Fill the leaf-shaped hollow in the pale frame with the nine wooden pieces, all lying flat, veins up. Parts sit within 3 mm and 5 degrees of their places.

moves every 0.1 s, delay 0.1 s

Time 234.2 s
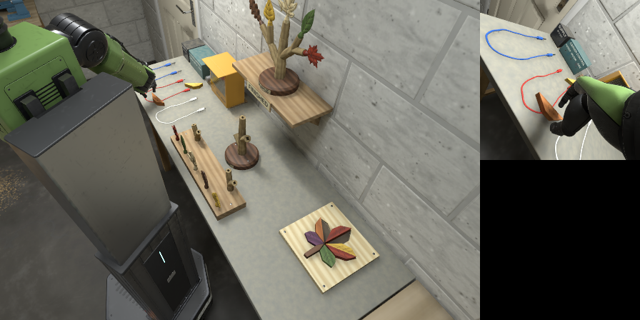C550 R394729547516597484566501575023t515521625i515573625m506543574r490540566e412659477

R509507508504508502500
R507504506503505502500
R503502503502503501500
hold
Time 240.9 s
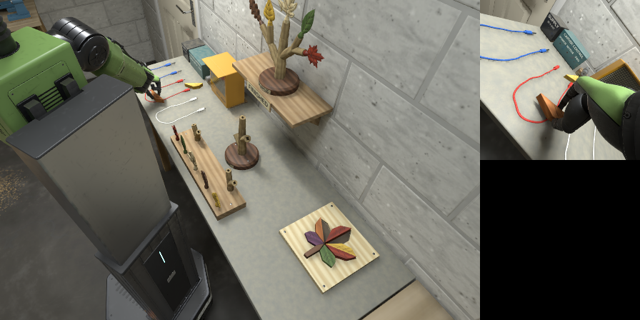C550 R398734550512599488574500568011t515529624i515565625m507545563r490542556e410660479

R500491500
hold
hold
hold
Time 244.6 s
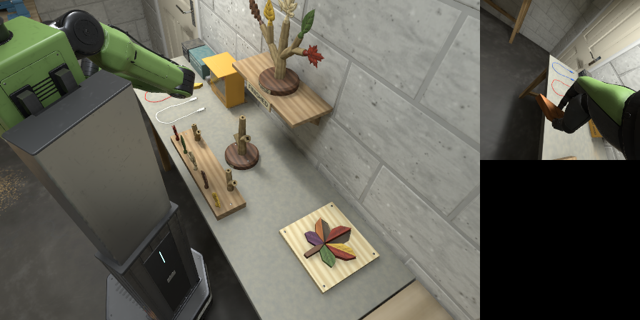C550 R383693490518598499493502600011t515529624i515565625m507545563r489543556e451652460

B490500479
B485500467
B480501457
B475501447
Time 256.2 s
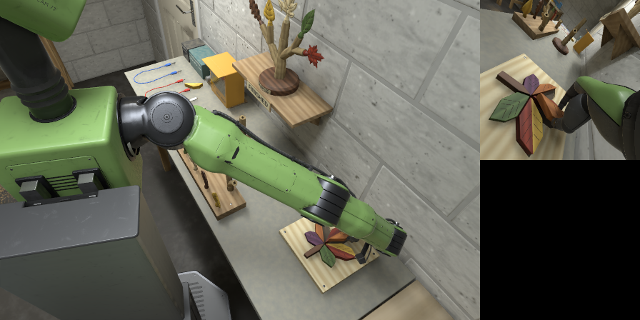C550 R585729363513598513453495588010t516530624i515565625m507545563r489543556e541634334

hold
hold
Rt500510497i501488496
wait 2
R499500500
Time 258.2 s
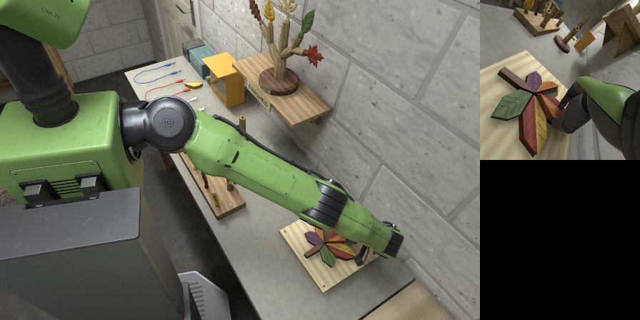C550 R585733363514598513453495588011t515528624i515563625m507545563r489543556e541637334

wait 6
R499501501500500501500
hold
R499501500
R498500500
R498500500500501501500
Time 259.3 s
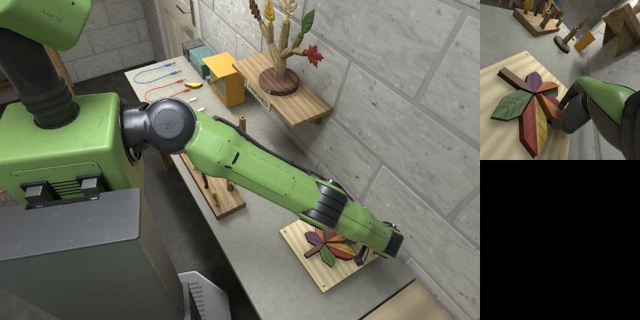C550 R585733363513598513453495588011t515528624i515563625m507545563r489543556e541638334

hold
R499500500
hold
hold
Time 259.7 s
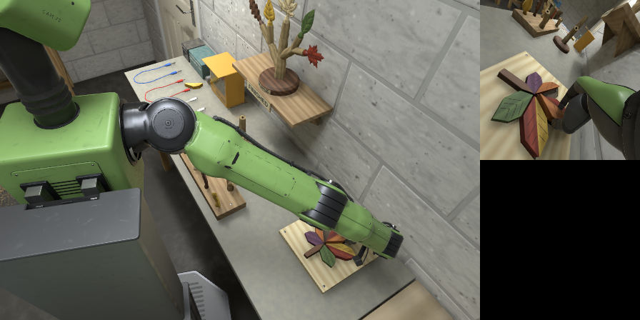C550 R585733363513598513454494589011t515528624i515563625m507545563r489543556e541638334

Rt500512497i501490497
hold
hold
R499500501
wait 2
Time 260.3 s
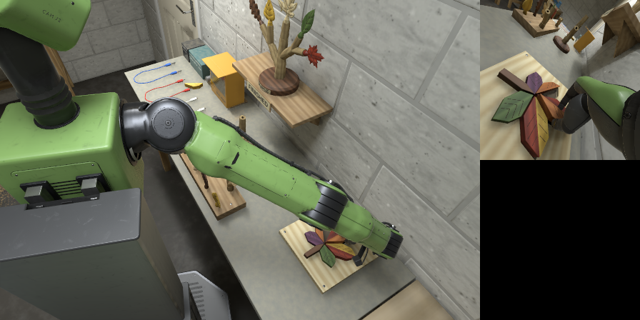C550 R584734363513598513454494589011t515528624i515563625m507545563r489543556e541638334

hold
hold
hold
hold
hold
hold
hold
hold
R498500500
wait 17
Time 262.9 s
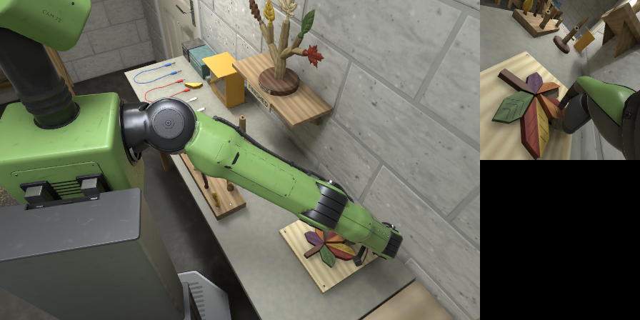C550 R584734363512598513454494589011t515528624i515563625m507545563r489543556e541638334

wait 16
R499499500
R499499500500499500500
hold
hold
hold
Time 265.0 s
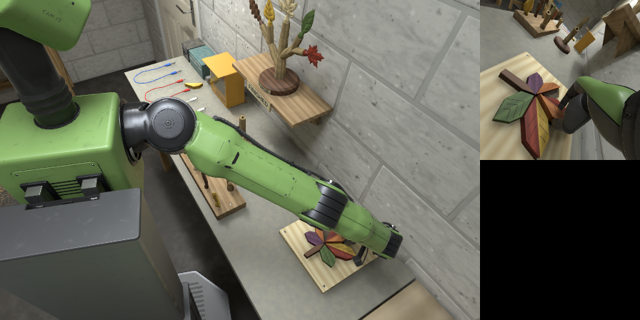C550 R584734363512598513453494588011t515528624i515563625m507545563r489543556e541638334

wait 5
R500500500t501507499i501495499
Rt500501500i500499500
Rt500499500i500501500
Rt500497500i500502500
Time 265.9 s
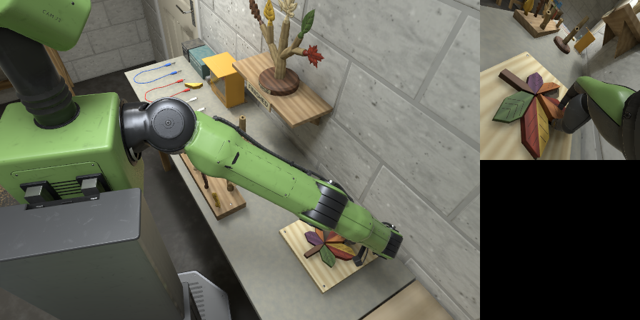C550 R584734363512598513453494588012t515528625i515564625m507545563r489543556e541638334

Rt500496500i500504500
hold
Rm500499503r500499503
Ri500502500m500500506r500499505
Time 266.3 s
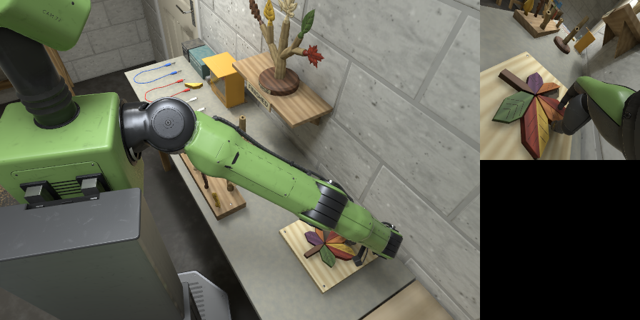C550 R584734363512598513453494588018t515524625i515568625m507545563r489543556e541638334

Rm500500506r500499505
Rm499500506r501499505
Rm499499505r501499504
Rr500499504
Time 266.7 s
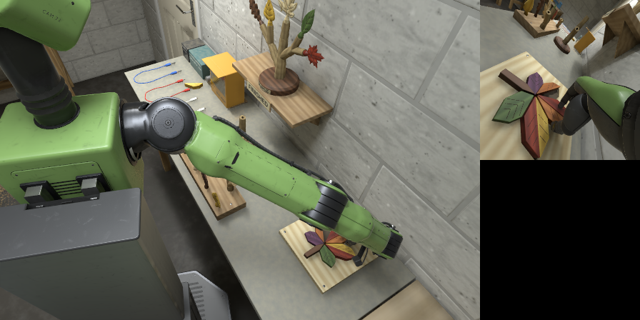C550 R584734363512598513453494588019t515523625i515570625m507544570r490542562e541638334

Rm500500502
Rm500500502
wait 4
R500498500
R500493500e500493500
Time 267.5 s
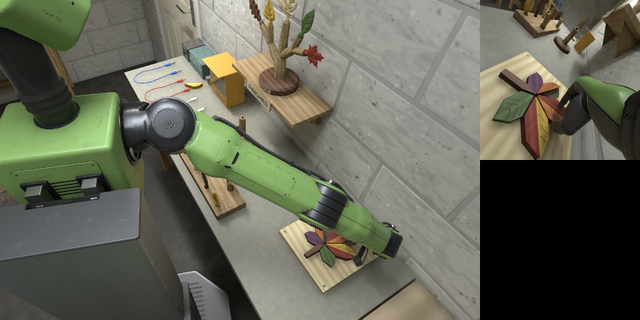C550 R584734363512598513453494588019t515523625i515570625m506543574r490541566e541638334

R500487500e500486500
R499484500e500482499
R498487500e500486499
R499494499
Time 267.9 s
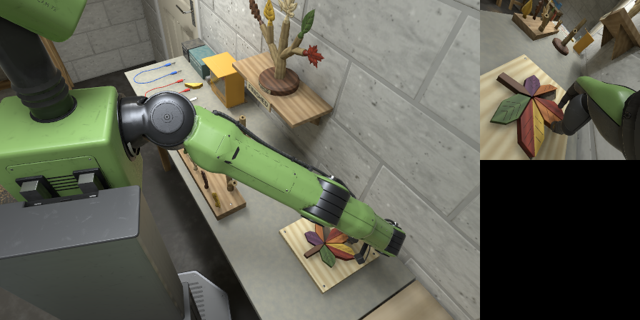C550 R584729363512598513453494588019t515523625i515570625m506543574r490541566e541634334

hold
hold
hold
hold
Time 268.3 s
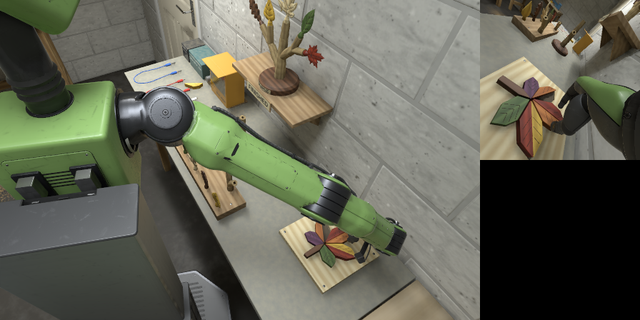C550 R584728363512598513453494588019t515523625i515570625m506543574r490541566e541632334

R499496504498499500500t500497500i500503500
R498493509497497501500
R496491516496496501500i500503500
R492491523495495502500
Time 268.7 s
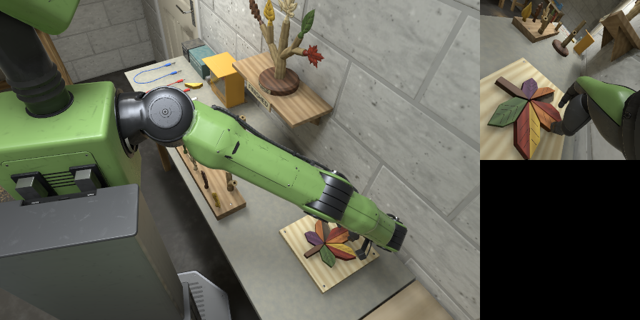C550 R584726364511599511452496587022t515521625i515573625m506543575r490541566e542630335

R485493531494494502500
R480496537493494502500
R477498540494495501500
R474500539495496500500
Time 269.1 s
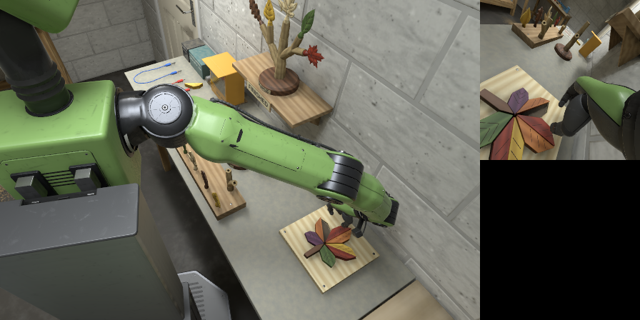C550 R579724376508600504445502583023t515520625i515574625m506543575r490541566e547621341

R472502536497498499500
R470504534498500498500
R469505532499502497500
R468504530500503497500
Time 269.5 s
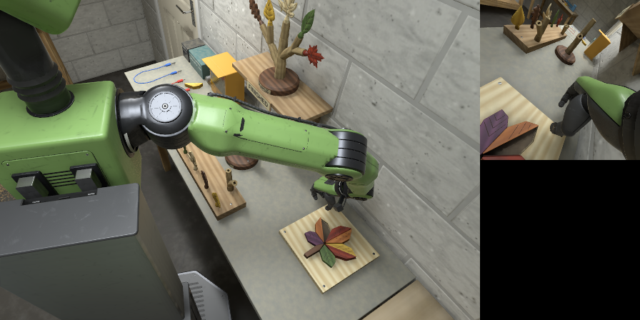C550 R568725392509600498442507581023t515520625i515574625m506543575r490541566e549615349

R469504527501504497500
R471503524501504497500
R473502522502505497500
R473501521502507497500
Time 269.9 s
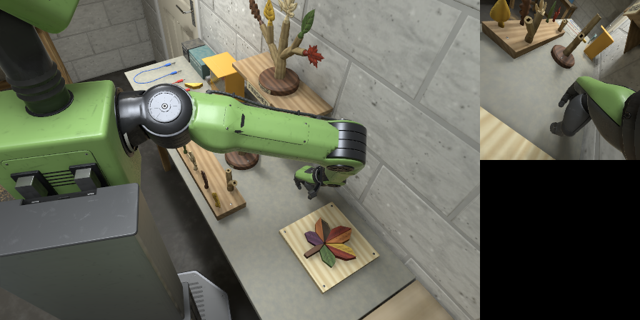C550 R556727403514599497447510584023t515520625i515574625m506543575r490541566e550613353

R474500519502508497500
R476498518503508497500
R477497516503509498500
R477496514504510498500
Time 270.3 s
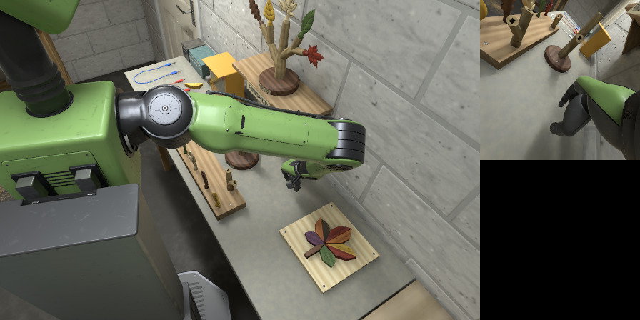C550 R546727412518598498457509590023t515520625i515574625m506543575r490541566e550614354

R477495512504511498500
R478494512504511498500
R479493511504512499500
R479492511504512499500
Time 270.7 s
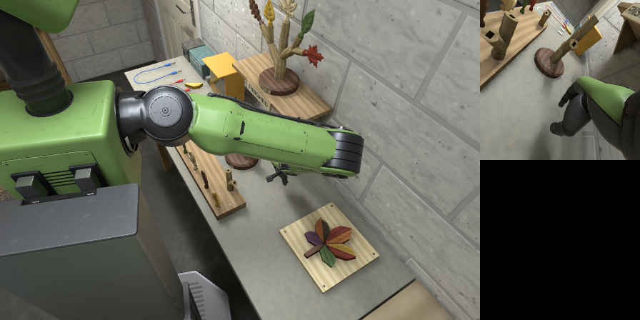C550 R537724418521598500471506596023t515520625i515574625m506543575r490541566e549618351

R479491510504513500500
R479490509504513500500
R479488508503514500500
R479486508503514501500
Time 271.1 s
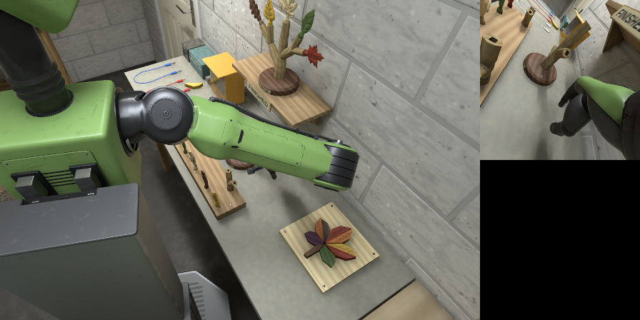C550 R528721422522598501490501599023t515520625i515574625m506543575r490541566e546625348

R480485508503515502500
R480485507503515502500
R480485506503515503500
R480485505503515504500
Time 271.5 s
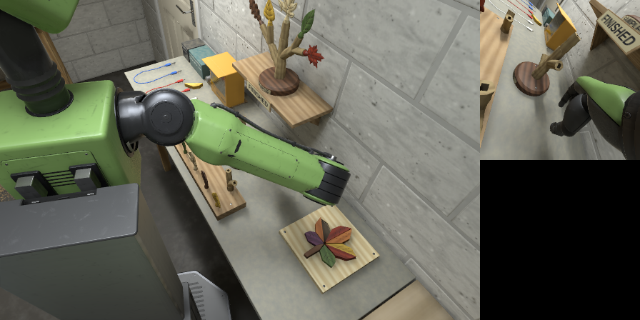C550 R520715425520598501511496599023t515520625i515574625m506543575r490541566e543633345

R480484504503516504500
R479483504503516505500
R479482503502516505500
R479481503502516506500
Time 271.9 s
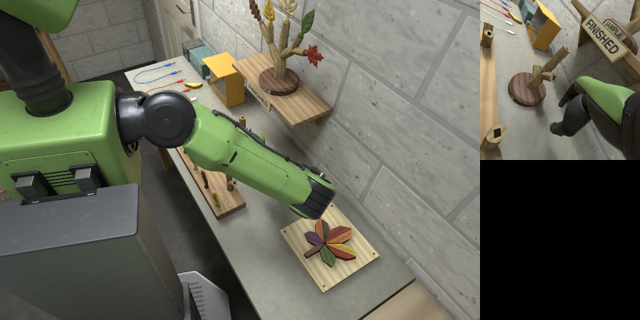C550 R511708427515599502534493594023t515520625i515574625m506543575r490541566e536643343

R478481502502516507500
R477482502501516507500
R477484501500515508500
R477485500500515508500
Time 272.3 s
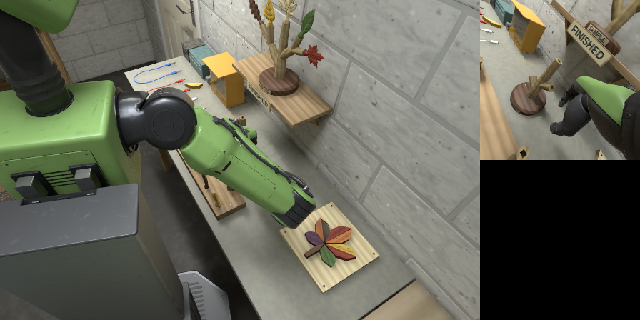C550 R502700428506600502555495583023t515520625i515574625m506543575r490541566e527655344

R480487499500513508500
R484489499500511507500
R488492499500508505500
R491495499499505504500
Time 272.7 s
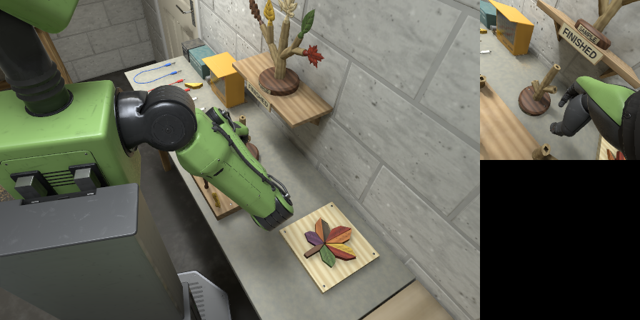C550 R493695428495600503570502571023t515520625i515574625m506543575r490541566e517664348

R494498500
hold
R500500500500500500500
hold
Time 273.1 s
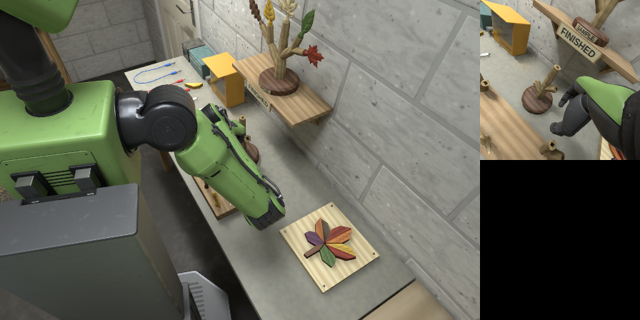C550 R490694428491600502573505568023t515520625i515574625m506543575r490541566e514666349

B500500501
B503500507
B508500518
R499500501 B514500533
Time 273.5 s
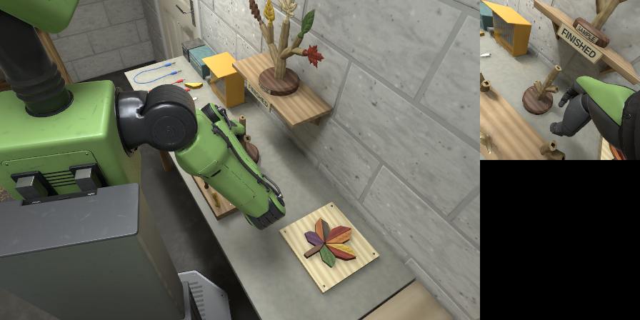C550 R489693429491600503572505569023t515520625i515574625m506543575r490541566e514666350

B520501546
R498501503 B525501558
B529502566
R498500501 B532502573
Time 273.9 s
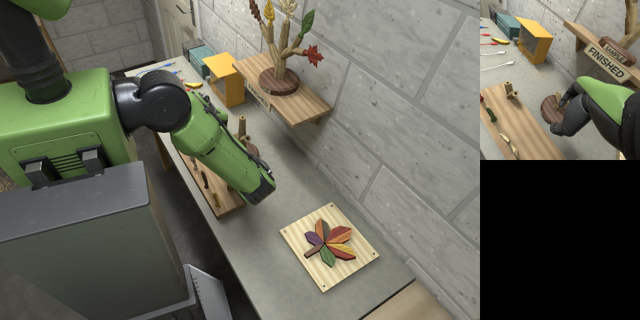C550 R473694446491600501562505578023t515520625i515574625m506543575r490541566e509666368

B534502577
B534503578
B534503579
B533502575
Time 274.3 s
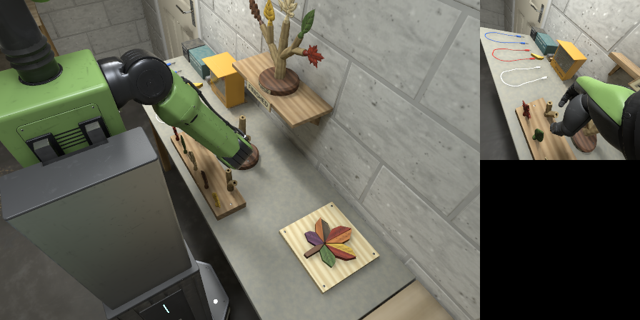C550 R442694466491600499543505590023t515520625i515574625m506543575r490541566e495667398

B530502567
B527502561
B522501552
B517501539
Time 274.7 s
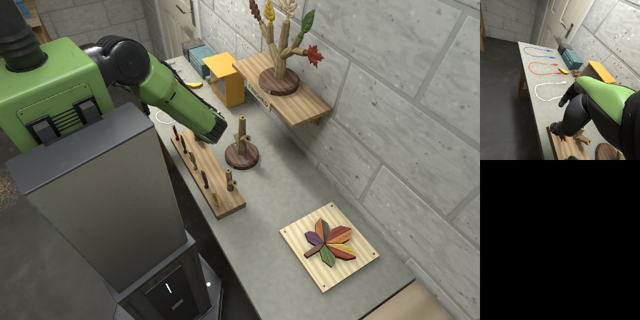C550 R412694478491600497525505597023t515520625i515574625m506543575r490541566e476667422

B511501526
R502499498 B506501512
R503499499 B505500503
B512500499
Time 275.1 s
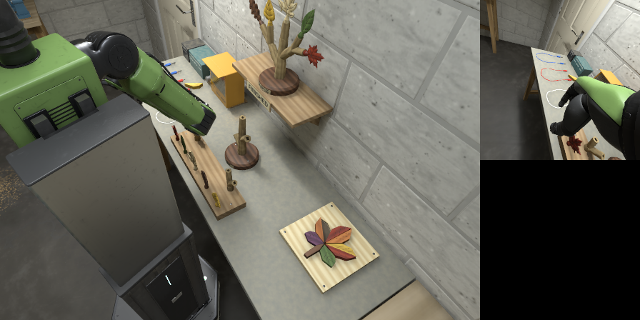C550 R401694481492600497519505598023t515520625i515574625m506543575r490541566e467667431

R500500500 B522500499
B532500499
B541500499
B550500499
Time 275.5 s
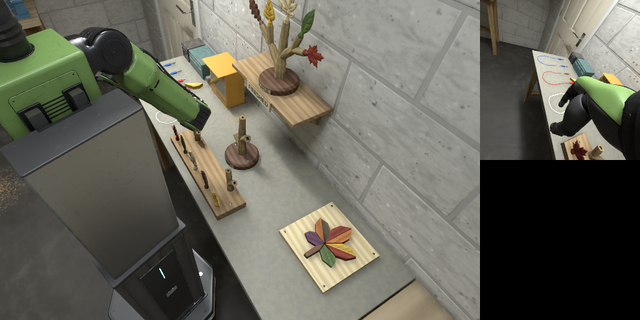C550 R395693487491600497519505598023t515520625i515574625m506543575r490541566e462666437

B557500498
B563500498
B568500498
B571500499
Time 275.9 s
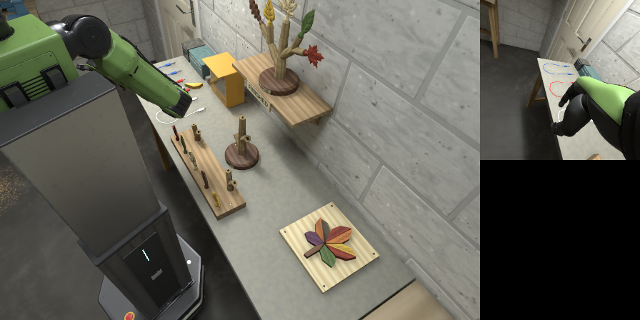C550 R378693504491600497519505598023t515520625i515574625m506543575r490541566e445666453

B572500499
B571500499
B570500499
B567500499
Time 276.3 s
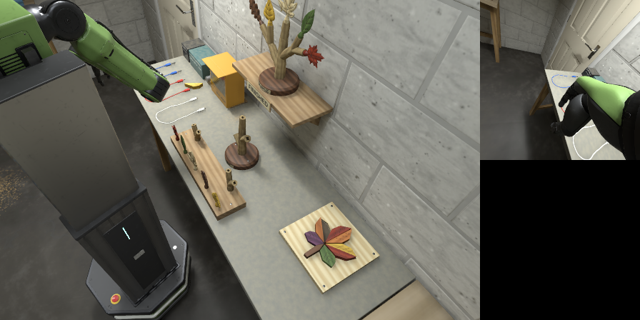C550 R356694525492600497519505598023t515520625i515574625m506543575r490541566e424666473

B562500500
B556500500
B549500500
B541500499
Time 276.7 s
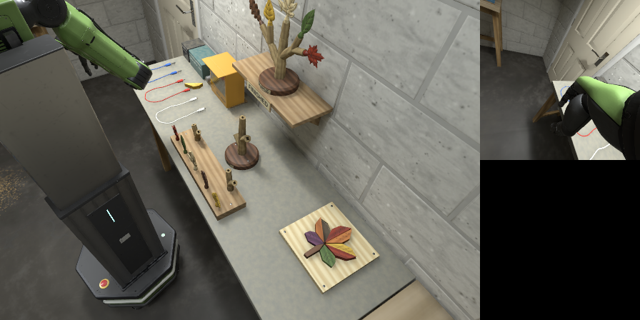C550 R338694543492600497519505598023t515520625i515574625m506543575r490541566e405666491

B532500499
B522500500
B511500500
B504500497
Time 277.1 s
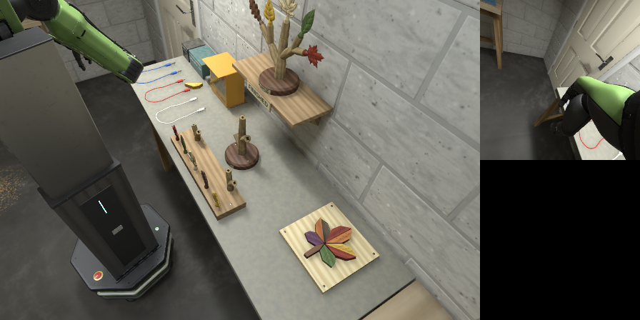C550 R329694552492600497520505598023t515520625i515574625m506543575r490541566e395666501

B504500489
B509500476
B515500462
B519499450
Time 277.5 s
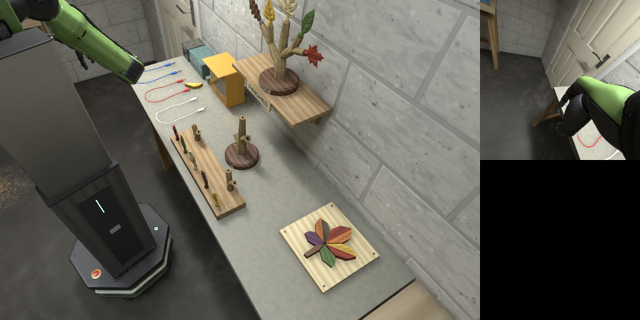C550 R334693553491600498524505597023t515520625i515574625m506543575r490541566e396666501

R500501502 B523499439
R502500500500501500500 B526499431
B529498425
R500500500 B531498419
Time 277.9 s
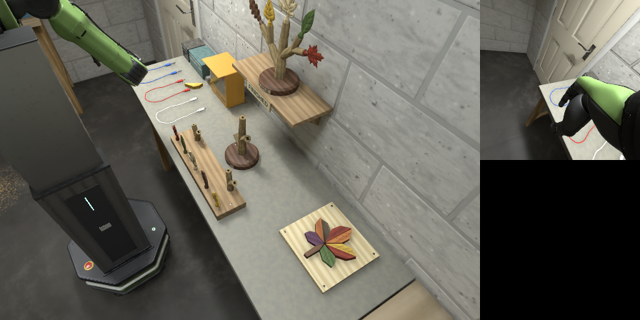C550 R348694559491600499541505591023t515520625i515574625m506543575r490541566e400666497

B531498418
B531498418
B530498420
B529498424
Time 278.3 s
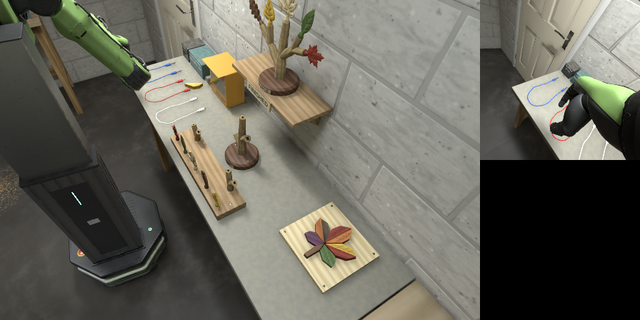C550 R368694564491600501561505579023t515520625i515574625m506543575r490541566e404666491

B526498431
B523498440
B518499452
B514499465
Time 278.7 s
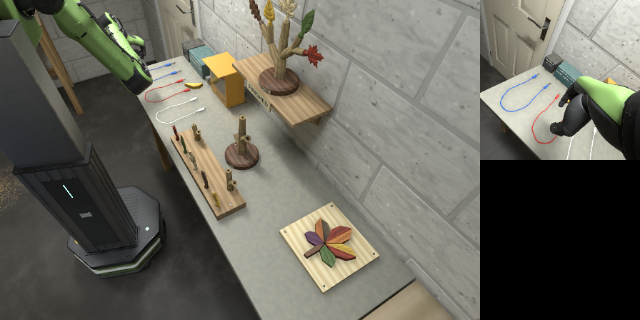C550 R385694563491600503575505566023t515520625i515574625m506543575r490541566e406666484

R499499499 B509499477
hold
R499499500500499500500
hold
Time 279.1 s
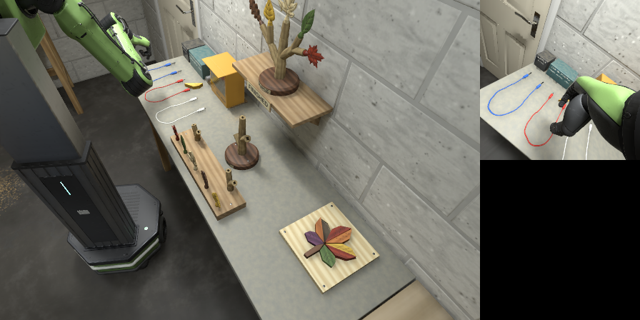C550 R389694562491600503579505562023t515520625i515574625m506543575r490541566e407666482

R500500500
hold
hold
hold
